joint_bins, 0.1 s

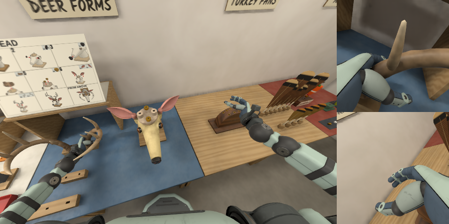R joints 147 98 24 130 1 39 -6, 528 -333 291, 81 57 -14, 56 -82 -10, 46, tips 13 10 105, 20 69 106, 5 68 106, -8 34 56. L joints 156 116 -4 98 -5 0 -37, 500 412 61, 66 -67 -34, -69 -72 9, 60, tips 12 -3 105, 18 -75 105, 3 -76 105, -11 -76 102. Torso joints 759. Base. Head -3 48. Camera 131 -4 670, 66 -4 -75, -5 -100 0

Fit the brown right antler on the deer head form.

128 128 128 128 128 128 128 147 128 128 128 128 128 128 128 128 128 128 128 128 128 128 128 128 128 128 128 188 128 128 128 128 128 128 128 128 128 128 128 128 128 128 128 128 128 128
